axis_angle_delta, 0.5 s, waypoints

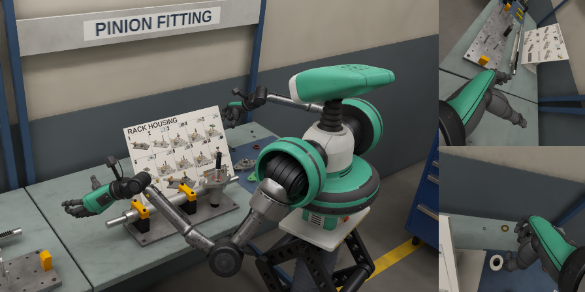R 593 -264 146, 21 37 -91, 86 -51 -1, 31, tips 16 15 107, 16 78 108, 6 43 74, -10 40 66, -22 40 59. L 564 509 195, 94 -16 -30, -1 -90 44, 96, tips 15 12 123, 21 -106 124, 4 -106 125, -13 -107 122, -28 -104 102. Base. Camera -492 1260 1091, 51 -71 -49, -78 -62 8

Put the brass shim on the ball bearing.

right position: 11.6 -2.7 -11.8; rotation: -0.05 0.00 -1.00 9.8; thumb: 0.0 0.0 0.0; index: 0.0 -0.1 0.1; middle: 0.0 0.0 0.0; ring: 0.0 0.0 0.0; little: 0.1 -0.1 0.1
left position: 0.0 0.0 0.0; middle: 0.0 0.0 0.0
base: 0.0 0.0 0.0
